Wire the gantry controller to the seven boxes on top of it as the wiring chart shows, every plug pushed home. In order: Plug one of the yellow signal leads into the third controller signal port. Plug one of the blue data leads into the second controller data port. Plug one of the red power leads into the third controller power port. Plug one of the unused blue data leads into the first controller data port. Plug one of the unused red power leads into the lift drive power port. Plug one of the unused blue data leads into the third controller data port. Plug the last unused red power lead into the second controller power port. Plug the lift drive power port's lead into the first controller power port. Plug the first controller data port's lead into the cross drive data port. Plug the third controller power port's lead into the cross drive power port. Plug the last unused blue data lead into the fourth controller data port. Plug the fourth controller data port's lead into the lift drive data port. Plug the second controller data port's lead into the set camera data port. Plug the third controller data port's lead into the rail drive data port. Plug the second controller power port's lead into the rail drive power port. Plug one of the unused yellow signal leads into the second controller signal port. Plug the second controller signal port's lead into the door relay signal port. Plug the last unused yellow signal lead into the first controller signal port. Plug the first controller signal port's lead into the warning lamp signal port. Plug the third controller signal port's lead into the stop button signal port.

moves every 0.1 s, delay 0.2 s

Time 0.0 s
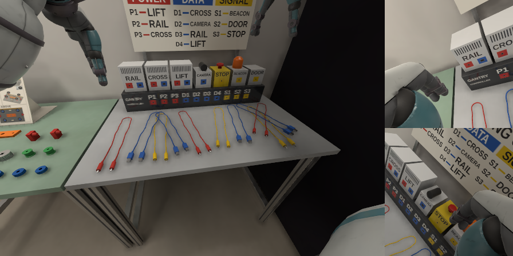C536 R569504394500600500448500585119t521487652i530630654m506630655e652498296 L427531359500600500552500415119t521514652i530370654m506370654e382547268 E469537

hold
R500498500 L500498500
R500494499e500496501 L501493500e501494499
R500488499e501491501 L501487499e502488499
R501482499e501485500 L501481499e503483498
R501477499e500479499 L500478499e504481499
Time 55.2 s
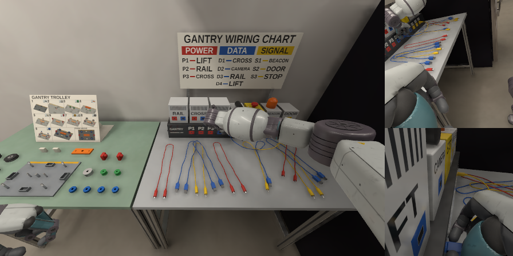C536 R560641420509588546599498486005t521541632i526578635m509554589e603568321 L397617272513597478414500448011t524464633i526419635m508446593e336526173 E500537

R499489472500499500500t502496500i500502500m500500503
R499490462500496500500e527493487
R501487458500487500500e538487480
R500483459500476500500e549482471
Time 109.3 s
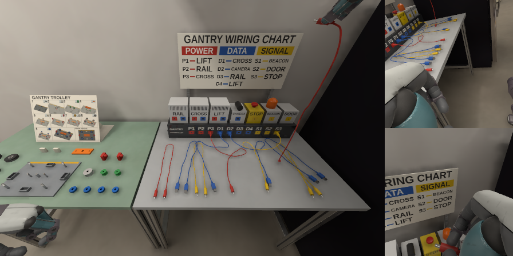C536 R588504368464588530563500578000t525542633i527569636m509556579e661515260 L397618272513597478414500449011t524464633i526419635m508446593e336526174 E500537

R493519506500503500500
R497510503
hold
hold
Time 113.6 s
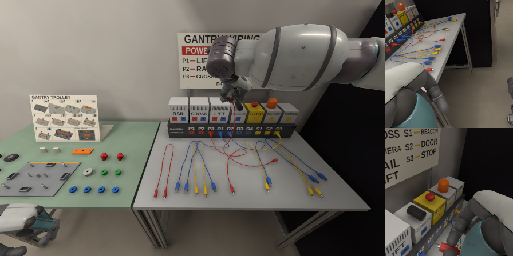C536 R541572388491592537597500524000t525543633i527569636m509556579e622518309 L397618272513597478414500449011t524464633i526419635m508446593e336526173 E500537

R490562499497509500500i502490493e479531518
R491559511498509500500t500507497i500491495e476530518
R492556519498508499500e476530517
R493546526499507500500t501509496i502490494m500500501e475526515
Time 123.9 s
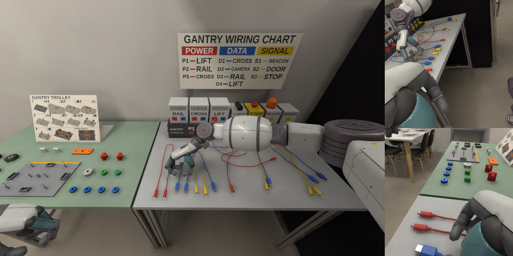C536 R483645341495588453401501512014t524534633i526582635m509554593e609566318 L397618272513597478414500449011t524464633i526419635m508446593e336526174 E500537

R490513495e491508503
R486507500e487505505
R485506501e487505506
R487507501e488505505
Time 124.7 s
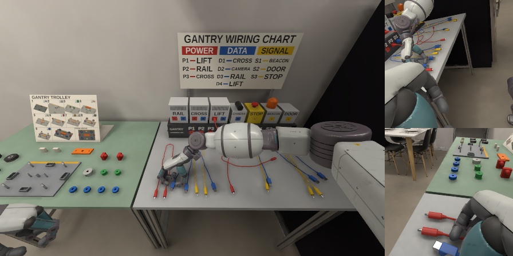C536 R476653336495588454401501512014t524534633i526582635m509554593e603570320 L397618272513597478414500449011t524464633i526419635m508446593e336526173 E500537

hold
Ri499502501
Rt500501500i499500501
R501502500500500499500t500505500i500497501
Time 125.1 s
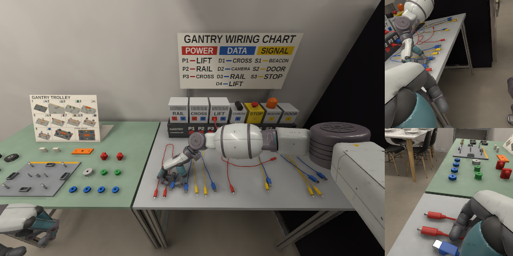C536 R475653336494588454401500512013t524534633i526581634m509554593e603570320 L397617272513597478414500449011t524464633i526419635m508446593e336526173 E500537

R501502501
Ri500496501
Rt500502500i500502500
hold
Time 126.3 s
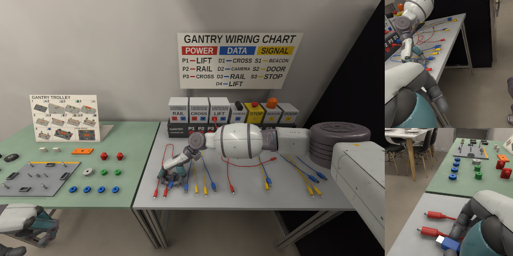C536 R476653336495589454401500511004t524543633i526581634m509554593e603570321 L397617272513597478414500449011t524464633i526419635m508446593e336526174 E500537

Rt500501498i500498500
Rt501508495i501491497m500500497
Rt502514492i502485494m500499496
Rt502515493i502485494
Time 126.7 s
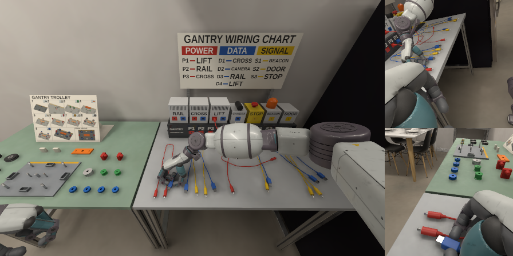C536 R476653336495589454401500511002t524545632i526579634m509554592e603570321 L397617272513597478414500449011t524464633i526419635m508446593e336526173 E500537

R501501500m500500496
Rt503515493i503485494m500500496
R501502500t503515492m500500496
Rt503516492i503484493m500500496
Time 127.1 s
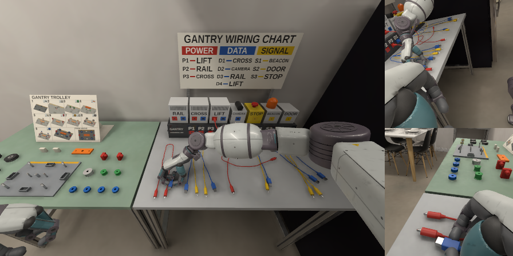C536 R476653336495589454401500511000t524545632i526578634m509554587e603570321 L397617272513597478414500449011t524464633i526419635m508446593e336526173 E500537

hold
Rm500500496
hold
R500500500500500500500m500501497
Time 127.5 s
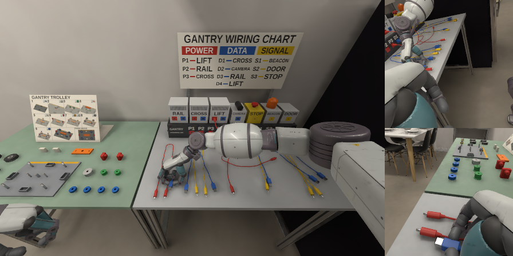C536 R476653336495589454401500512000t523546632i527578634m509554582e603570320 L397617272513597478414500449011t524464633i526419635m508446593e336526173 E500537

R500498500
R501495499
R502490497
R502489496
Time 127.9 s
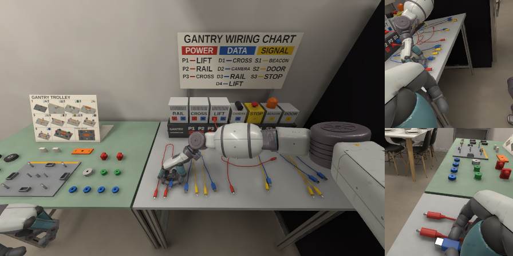C536 R476652336495589454401500512000t523546632i527578634m509555580e604569320 L397617272513597478414500449011t524464633i526419635m508446593e336526173 E500537

R501499497
R500511498
R500514499
R500509500t503513494i502487495m500501499
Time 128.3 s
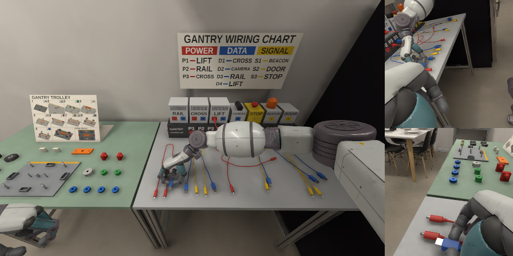C536 R476652335495589454401500512001t523546632i527578634m509555580e604569320 L397617272513597478414500449011t524464633i526419635m508446593e336526173 E500537

Rt501504498i501496498m500500499
R501503501t500499500i500501500m500499500
Rm500499501
Rt500499500
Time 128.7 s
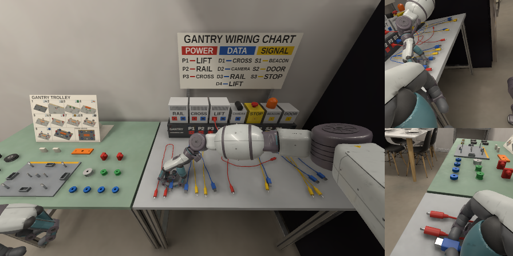C536 R476653335495589454401500512001t523545632i527578634m509555579e604571320 L397617272513597478414500449011t524464633i526419635m508446593e336526174 E500537

Rt500499500i500501500
Rt499496500i499503500
Rt499495501i499505501
R500502500t499495501i499505501
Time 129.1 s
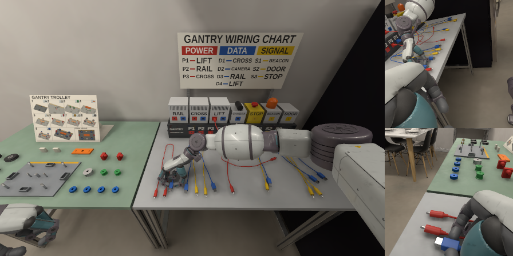C536 R476653335495589454401500511003t524544632i527580634m509555580e604571320 L397617272513597478414500449011t524464633i526419635m508446593e336526173 E500537

Rt499495501e498497502
Rt499496501i499502500
Ri500500501
R500502500499499500500i500498501
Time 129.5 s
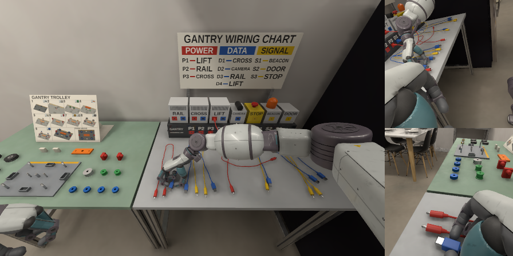C536 R476653335495589454401500511009t523540632i526583634m509555580e604570320 L397617272513597478414500449011t524464633i526419635m508446593e336526173 E500537

R499502501499495500500t499498502
R498502501499492500500i500498500
R497503501500493500500i500498500
R498504501500496499500t499500501
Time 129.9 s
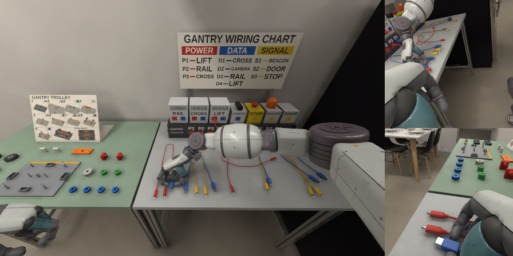C536 R476653335497588453400500506010t524538633i526581635m509555580e602571321 L397617272513597478414500449011t524464633i526419635m508446593e336526173 E500537

R499504500t498501501
hold
Rt497502500
Rt497502500
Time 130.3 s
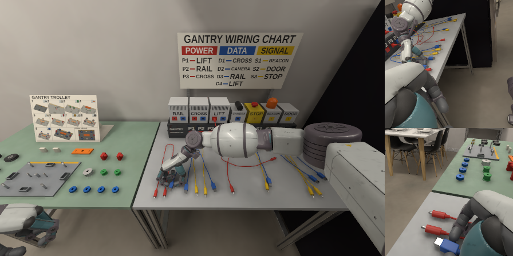C536 R475653335500588453400501502009t524538633i526580635m509555580e600571322 L397617272513597478414500449011t524464633i526419635m508446593e336526174 E500537

Rt497503500
hold
Rt500500501i500498501m500500513
R500503500t501502501i500496501
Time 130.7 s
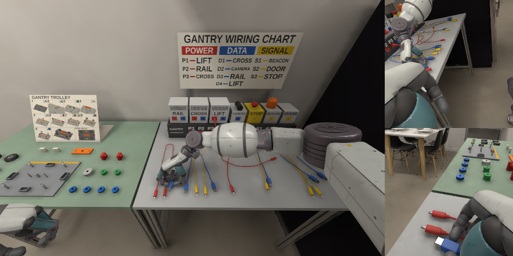C536 R475653335500588453400501502007t523540633i526580635m509555580e600571322 L397617272513597478414500449011t524464633i526419635m508446593e336526173 E500537

Rt501502501
R500502500t500503500i500495500
Rt500503498i500496498
Rt501510495i502489494m500500497
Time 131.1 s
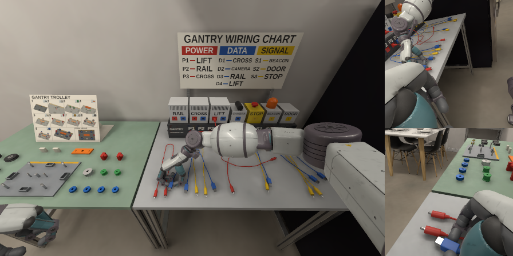C536 R475653335499588453400501502005t524541633i526577636m509554592e600571322 L397617272513597478414500449011t524464633i526419635m508446593e336526173 E500537

Rt502516492i503483491m500499496
Rt502517492i503483491
Rm500500496
Rm500500496
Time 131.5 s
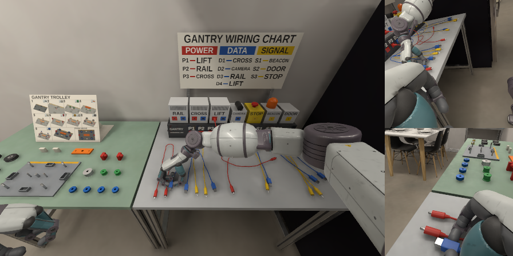C536 R475653335499588453400500502002t524543632i527575635m509554589e600572321 L397617272513597478414500449011t524464633i526419635m508446593e336526173 E500537

Rm500500496
Rm500500496
hold
Ri503483491m500500496
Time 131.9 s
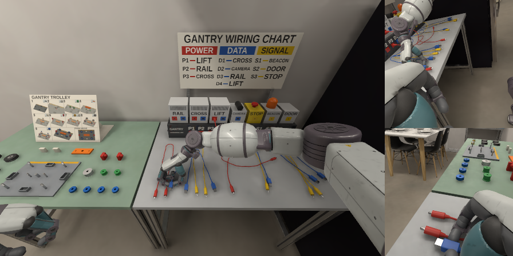C536 R475653335499588453400500502002t523543632i527575635m509554585e600572321 L397617272513597478414500449011t524464633i526419635m508446593e336526173 E500537

hold
Rm500501497
hold
R500499500
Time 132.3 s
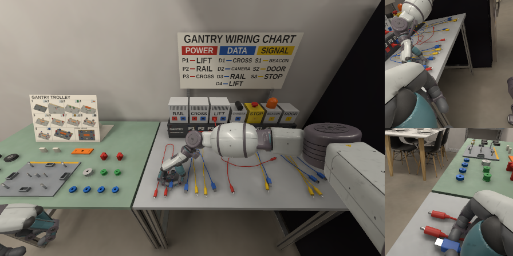C536 R475653335499588453400500502002t523543632i526575635m509554580e600572321 L397617272513597478414500449011t524464633i526419635m508446593e336526173 E500537

R500497500
R500493500m500501499
R500488500t503513494i503486493m500501498
R501484501500501500500t502509497i502490496
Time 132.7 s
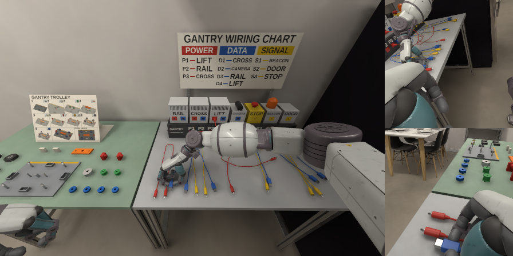C536 R475652335500588453400501502002t523543632i526575635m509555579e600571321 L397617271513597478414500449011t524464633i526419635m508446593e336526173 E500537

R504484503500505500500t502507497i501491496
R509482505500510500500e519484494
R517475508500518500500t502507497e532475489
R523469511500524500500t502508497i502491496m500500501e541466483
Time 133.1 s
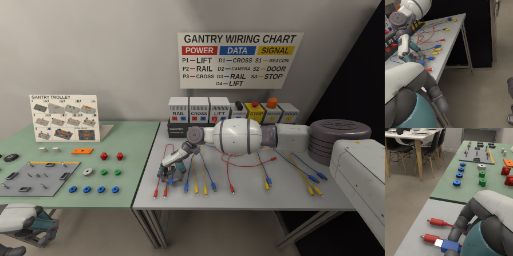C536 R476646336497588453400501507003t523543632i526575636m509556578e602568321 L397617271513597478414500449011t524464633i526419635m508446593e337526173 E500537

R528471511500528500500t502510496i502490495e544462479
R530474514501529500500t502512495i502488494e542457477
R534482515502529500500t503513494i503486493e536455477
R535485517502528499500t503515493i503484492e529452478
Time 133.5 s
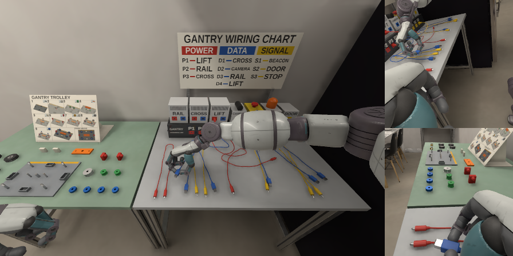C536 R485634341482589457409501541003t523543632i527575636m509556578e617555315 L397617272513597478414500449011t524464633i526419635m508446593e336526173 E500537

R534489515502526499500t503517492i503483490e522457480
R531491513501524499500e524479478
R532492513501524498500i504483490e531512472
R536492516501527498500t504517492e535529467
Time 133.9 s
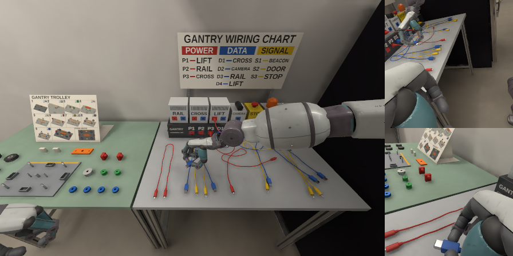C536 R500628349466590471435500576003t522543632i526575636m509556578e633535304 L397617272513597478414500449011t524464633i526419635m508446593e337526173 E500537

R540494518501529498500
R540496518501530497500
R538497518501530497500
R536498517501530497500
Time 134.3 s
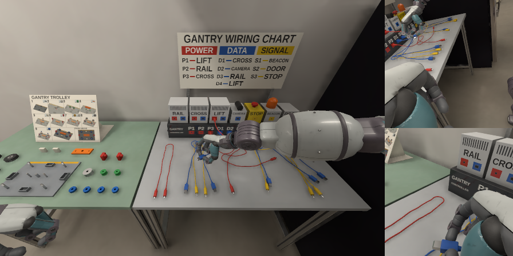C536 R516625357460591487470501596001t523544632i531574636m509556578e646545291 L397617272513597478414500449011t524464633i526419635m508446593e336526173 E500537

R535499516501530497500e507508490
R536500517500530496500e503504496
R535501518500529496500e499504501
R534503518499530496500e496505506
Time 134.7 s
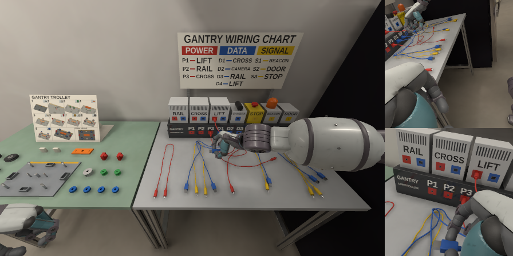C536 R529624364461592503508500600001t523544632i531574636m509556579e650549286 L397617272513597478414500449011t524464633i526419635m508446593e336526173 E500537

R533504518499530497500e492504510
R533505517499530497500e491504512
R534506517499530496500t504516492e489504514
R533507517498530496500e486504517
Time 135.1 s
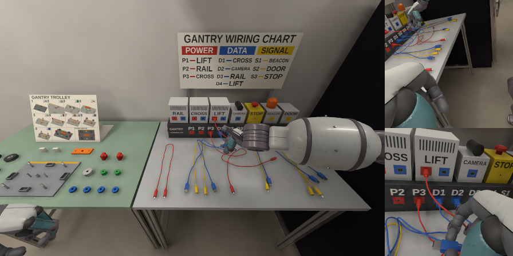C536 R544625372468593517549501587001t523544632i531574636m509556579e649550286 L397617271513597478414500449011t524464633i526419635m508446593e336526173 E500537

R532507517497530497500e485504518
R531510517497530497500e484506519
R530512518497530497500e482508520
R529512519497530497500e479508522
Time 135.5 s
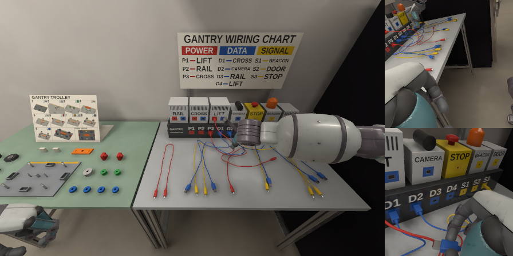C536 R560628380481594527584501555001t523544632i531574636m509556579e644553293 L397617271513597478414500449011t524464633i526419635m508446593e336526173 E500537

R527515521497530498500t505516492i499483489e477510523
R525517524498529498500e474512524
R519519527498524498500e472513524
R510521529498518499500e471514523
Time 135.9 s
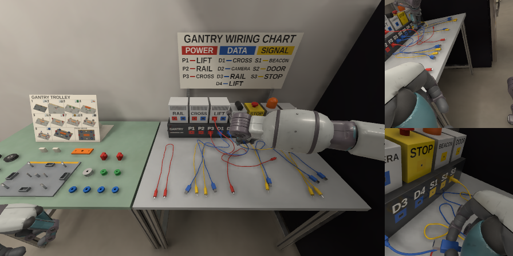C536 R573633390495595530599500515003t524543633i526575636m509556579e635556301 L397617271513597478414500449011t524464633i526419635m508446593e336526173 E500537

R503520529498513499500e471514522
R499516527499508499500i504483491e474510519
R498511524500505499500e479505515
R498506521
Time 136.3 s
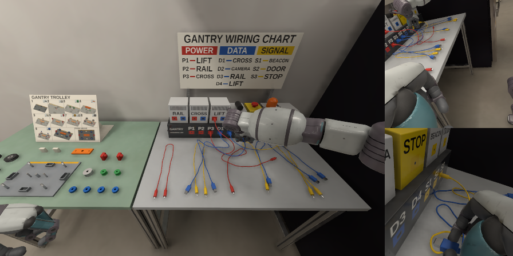C536 R576641402502596529600500495003t525543633i527575636m509556579e624562309 L397617271513597478414500449011t524464633i526419635m508446593e336526173 E500537

R499504516
R499503511i498483490
R499502505t503515493i497485491
Rt503511495i497488493m500500499
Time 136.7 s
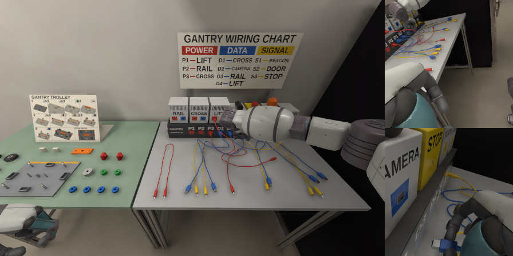C536 R576643408503596529600499492001t525543632i532574636m509556579e620562313 L397617271513597478414500449011t524464633i526419635m508446593e336526173 E500537

R500500500t504507497i500492496
Ri501493496
hold
R500501500
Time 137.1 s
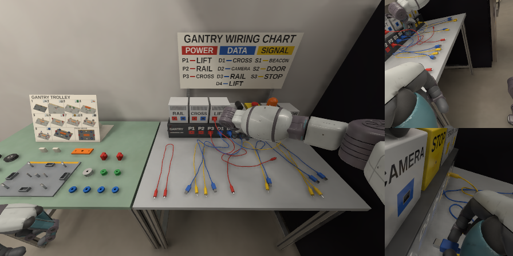C536 R575643409503596529600499493003t525542633i527574636m509556578e619563313 L397617271513597478414500449011t524464633i526419635m508446593e336526173 E500537

hold
R500500500502498500500
R500499500505495499500
R500500500507494499500
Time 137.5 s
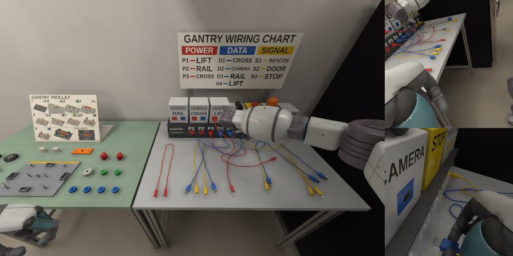C536 R575643409503595530600499494003t526542633i527575635m509556578e619563313 L397617271513597478414500449011t524464633i526419635m508446593e336526173 E500537

R500500500507493499500t500508497m500500501
R500500500507493499500
R500499500507493499500
R500500500505496499500
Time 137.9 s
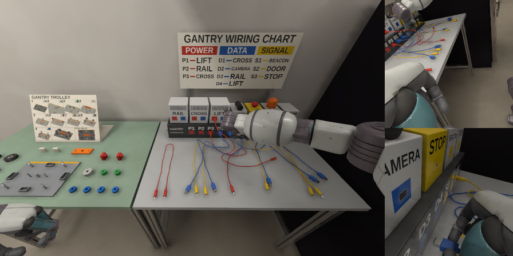C536 R575643410501592539600498503003t525542633i527575635m509556578e623563310 L397617271513597478414500449011t524464633i526419635m508446593e336526173 E500537

R500500500
hold
hold
R500499503501500501500
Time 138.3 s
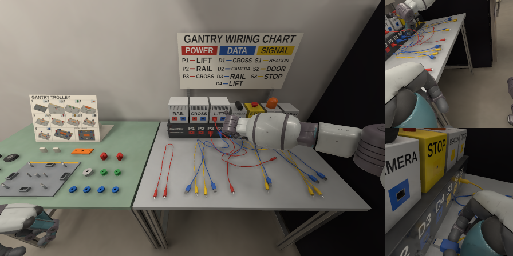C536 R575643410500590543600496507003t525542633i527575635m509556579e625563309 L397617271513597478414500449011t524464633i526419635m508446593e336526173 E500537

R501498505
R501498506
R500499506e497497503
R499500506501500500500e497497503
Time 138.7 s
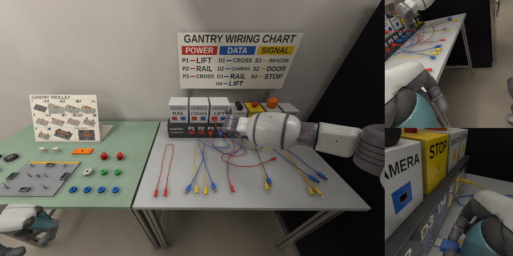C536 R575642412499590544600497507003t525542633i527575635m509556579e625563309 L397617271513597478414500449011t524464633i526419635m508446593e336526173 E500537

R499500507
R499500507
R499500506
R499500504t501509496i502491496
